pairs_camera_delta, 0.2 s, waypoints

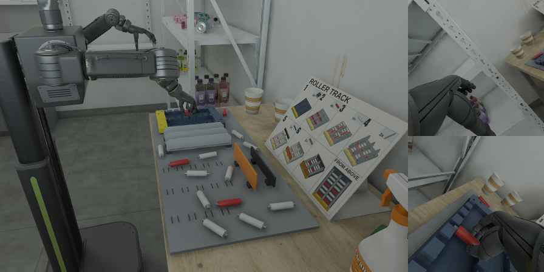R -74 -102 1292, 0 89 46, 98 -9 18, 13, tips 13 26 104, 20 52 105, 6 52 105, -8 36 47, -18 35 43. L -301 -469 1468, 30 80 52, -91 40 -9, 81, tips 13 10 103, 18 -89 104, 3 -90 105, -11 -90 102, -24 -88 86. Base. Camera 541, 0 -89 -46

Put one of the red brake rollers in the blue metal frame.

R: position x=+0 y=+0 z=+0 rotation rx=-0.1 ry=+0.0 rz=+0.0 grip=+5 thumb thumb_x=+0 thumb_y=-3 thumb_z=+0 index index_x=+0 index_y=+3 index_z=+0 middle middle_x=+0 middle_y=+3 middle_z=+0 ring ring_x=+0 ring_y=+0 ring_z=+0 little little_x=+1 little_y=-1 little_z=+0 | L: position x=+0 y=+0 z=+0 rotation rx=+0.1 ry=+0.1 rz=+0.0 thumb thumb_x=+0 thumb_y=+0 thumb_z=+0 | base forward=+1 left=-1 turn_left=-0.1
